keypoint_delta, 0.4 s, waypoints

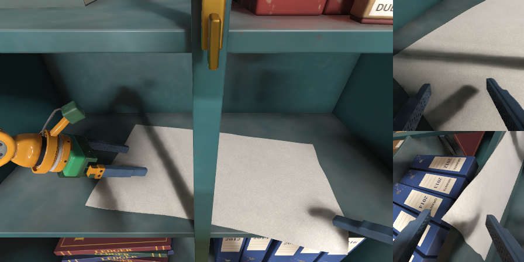R 249 347 140, -48 58 65, -34 -81 47, 80. L -146 324 314, 60 63 50, 64 0 -77, 80. Head 0 38. Camera 351, 0 61 79, 100 0 0

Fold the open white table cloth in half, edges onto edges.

R501500500477449529520551470 L500500500
